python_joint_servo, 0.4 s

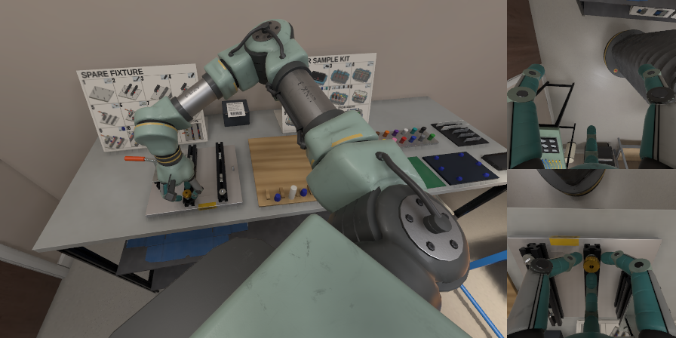R joints 105 29 -118 110 -107 79 -152, 458 -125 70, 0 0 -100, 89 45 0, 33, tips 0 -25 146, 21 13 146, -21 12 146. L joints -3 127 24 125 -79 100 -79, 307 334 323, 0 0 -100, 0 -100 0, 142, tips 0 82 147, 71 -41 147, -71 -41 147. Torso joints 380. Base. Head -43 49. Camera 83 -52 552, 48 -45 -75, -68 -74 0
right.servo_j([1.830, 0.498, -2.058, 1.916, -1.859, 1.370, -2.660])
right.gripper.move(0.033)
right.move_thumb(0.000, -0.025, 0.146)
right.move_index(0.021, 0.013, 0.146)
right.move_middle(-0.021, 0.012, 0.146)
left.servo_j([-0.046, 2.222, 0.415, 2.179, -1.386, 1.744, -1.384])
left.gripper.move(0.142)
left.move_thumb(0.000, 0.082, 0.147)
left.move_index(0.071, -0.041, 0.147)
left.move_middle(-0.071, -0.041, 0.147)
torso.move(0.380)
base.move(0.000, 0.000, 0.000)
head.move(-0.744, 0.851)

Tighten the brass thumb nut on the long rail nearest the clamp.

right.servo_j([1.830, 0.499, -2.058, 1.920, -1.860, 1.370, -2.656])
right.gripper.move(0.020)
right.move_thumb(0.000, -0.016, 0.146)
right.move_index(0.017, 0.009, 0.146)
right.move_middle(-0.015, 0.009, 0.146)
